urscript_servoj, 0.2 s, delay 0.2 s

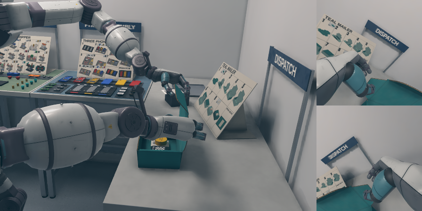R joints 74 55 -67 97 48 -20 97, 845 -173 1050, 29 84 -45, 95 -32 0, 42, tips 22 27 153, 30 89 155, 5 89 154. L joints 118 53 -128 99 148 16 23, 835 191 1047, 32 -83 -45, -93 -36 0, 40, tips 21 -28 153, 30 -88 154, 6 -89 154. Torso joints 515. Base. Camera 762 -1023 1447, -1 93 -36, 100 3 4
servoj([1.2918, 0.9517, -1.1656, 1.6915, 0.8415, -0.3465, 1.6954]) # right
rq_move(166) # right
set_thumb([0.022, 0.027, 0.153]) # right
set_index([0.030, 0.089, 0.155]) # right
set_middle([0.005, 0.089, 0.154]) # right
servoj([2.0535, 0.9286, -2.2384, 1.7276, 2.5824, 0.2851, 0.3985]) # left
rq_move(169) # left
set_thumb([0.021, -0.028, 0.153]) # left
set_index([0.030, -0.088, 0.154]) # left
set_middle([0.006, -0.089, 0.154]) # left
set_torso([0.515])
set_base([0.000, 0.000, 0.0000])

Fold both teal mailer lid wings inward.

servoj([1.2601, 0.8951, -1.1388, 1.6690, 0.7651, -0.3673, 1.7344]) # right
rq_move(165) # right
set_thumb([0.022, 0.027, 0.154]) # right
set_index([0.030, 0.090, 0.155]) # right
set_middle([0.005, 0.088, 0.154]) # right
servoj([2.0238, 0.8722, -2.2312, 1.6972, 2.5942, 0.3158, 0.4055]) # left
rq_move(170) # left
set_index([0.030, -0.087, 0.154]) # left
set_base([0.000, 0.000, 0.0001])
